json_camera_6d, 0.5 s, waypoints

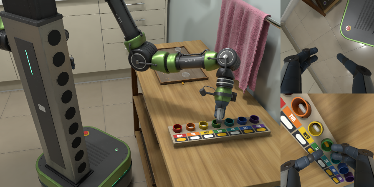R 302 104 1048, 3 83 56, 31 -54 78, 19, tips 0 -19 130, 12 17 131, -12 17 131. L -438 -138 1660, 18 61 77, -42 76 -50, 49, tips 0 34 146, 12 -33 147, -12 -33 147. Base. Camera 1482, -3 -83 -55
{"right": {"position": [0.302, 0.104, 1.048], "rotation": [-0.950, -0.153, 0.272, 0.311, -0.537, 0.785], "gripper": 0.019, "thumb": [0.000, -0.019, 0.130], "index": [0.012, 0.017, 0.131], "middle": [-0.012, 0.017, 0.131]}, "left": {"position": [-0.438, -0.138, 1.660], "rotation": [0.891, 0.234, -0.390, -0.418, 0.759, -0.499], "gripper": 0.049, "thumb": [0.000, 0.034, 0.146], "index": [0.012, -0.033, 0.147], "middle": [-0.012, -0.033, 0.147]}, "base": [0.000, 0.000, 0.000]}

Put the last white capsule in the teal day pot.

{"right": {"position": [0.304, 0.095, 1.055], "rotation": [-0.953, -0.148, 0.263, 0.301, -0.539, 0.787], "gripper": 0.020, "thumb": [0.000, -0.020, 0.130], "index": [0.012, 0.018, 0.131], "middle": [-0.012, 0.018, 0.131]}, "left": {"position": [-0.438, -0.138, 1.660], "rotation": [0.889, 0.231, -0.395, -0.421, 0.751, -0.509], "gripper": 0.049, "thumb": [0.000, 0.034, 0.146], "index": [0.012, -0.033, 0.147], "middle": [-0.012, -0.033, 0.147]}, "base": [0.000, 0.000, 0.000]}
